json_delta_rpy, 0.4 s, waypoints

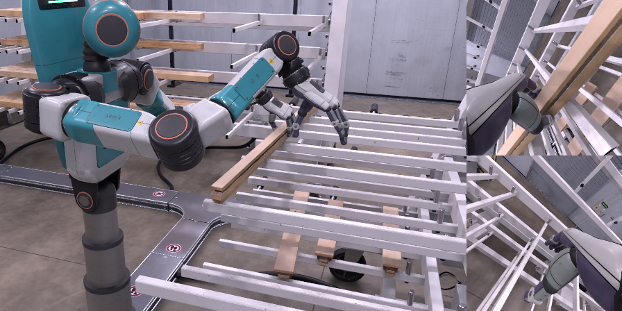R 624 14 666, 0 0 -100, 100 0 0, 93, tips 15 -10 122, 21 103 119, 4 105 123, -13 105 119, -28 101 98. L 428 555 484, 9 31 -95, -99 13 -5, 27, tips 14 -27 122, 21 -69 122, 4 -69 123, -12 -68 120, -27 -72 108. Camera 745 -1036 1008, -28 89 -36, 95 31 1

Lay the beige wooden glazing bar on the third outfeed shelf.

{"right": {"position": {"x": 0.0, "y": 0.2, "z": 0.2}}, "left": {"position": {"x": -1.1, "y": -0.4, "z": -1.5}, "rotation": {"roll": -0.2, "pitch": 0.3, "yaw": 0.0}, "grip": 0.38, "thumb": {"thumb_x": 0.4, "thumb_y": 5.4, "thumb_z": -1.4}, "index": {"index_x": 0.6, "index_y": -7.1, "index_z": 0.1}, "middle": {"middle_x": 0.1, "middle_y": -6.5, "middle_z": -0.3}, "ring": {"ring_x": 0.0, "ring_y": -6.3, "ring_z": -0.5}, "little": {"little_x": -0.1, "little_y": -6.6, "little_z": -0.6}}}
